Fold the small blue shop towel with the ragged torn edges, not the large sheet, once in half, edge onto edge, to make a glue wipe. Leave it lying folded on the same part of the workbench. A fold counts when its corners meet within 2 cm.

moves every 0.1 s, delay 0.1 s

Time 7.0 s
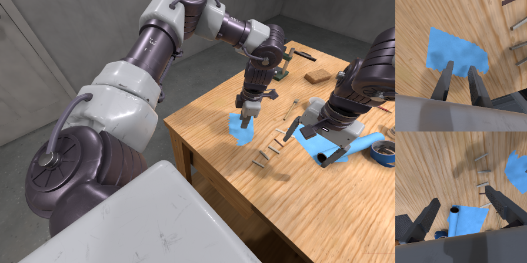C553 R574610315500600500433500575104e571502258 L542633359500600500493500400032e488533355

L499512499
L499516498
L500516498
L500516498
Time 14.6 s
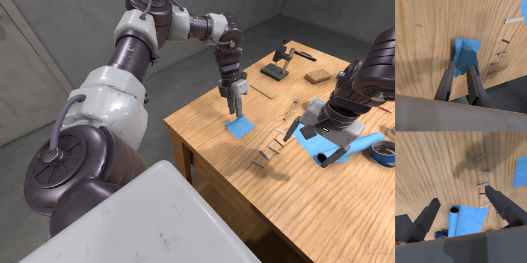C553 R574610315500600500433500575104e571502258 L537630365522592468552462424030e470540359

L507503489517501511500
L506505489516501511500
L504511493513500509500
L501517497510500507503
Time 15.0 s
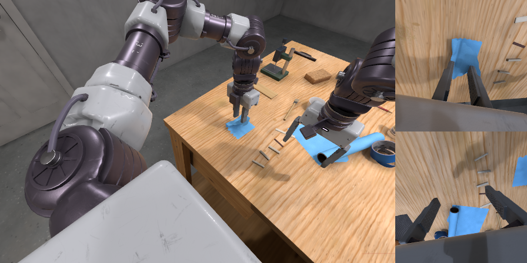C553 R574610315500600500433500575104e571502258 L539631362507599490556488418030e479536358

L498519500506500504500
L498517500
L498515501
L498513499
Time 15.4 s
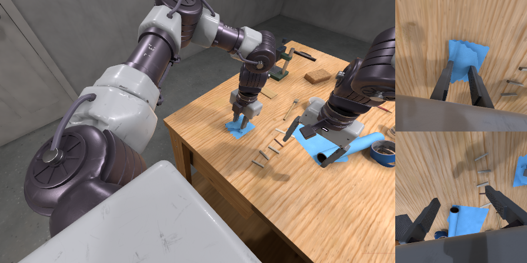C553 R574610315500600500434500575104e570502258 L539639362500600500556500417033e485539357

L499507499
L499501498500500500497
L500493497500503500500
L500483496500507500495
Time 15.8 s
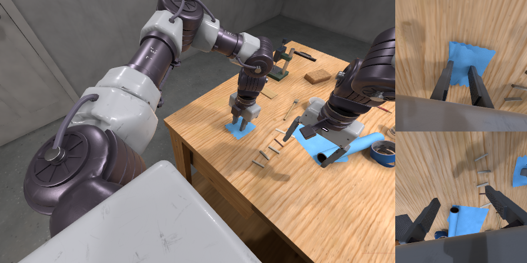C553 R574610315500600500433500575104e571502259 L539642362500600500556500417033e486541358

L500481494501512500490
L500487491501516500500
L500493489501518501504e507491497
L501495490501519500506
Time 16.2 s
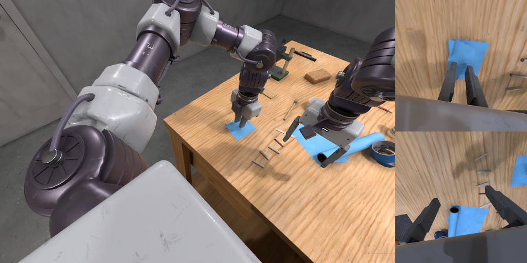C553 R574610315500600500433500575104e571502258 L539636360500600501543501410020e485537357

L501495490500519500500
L500495491500519500497
L500495491501518500500
L500496490501518500500
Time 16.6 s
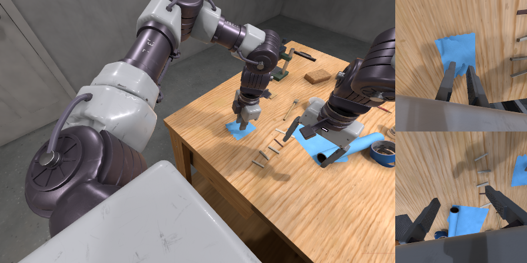C553 R574610315500600500433500575104e571502258 L539635357500600501518501402024e486534356

L500495489501518500500
L501495490501519500496
L501495490501519500500
L500495490500519501500
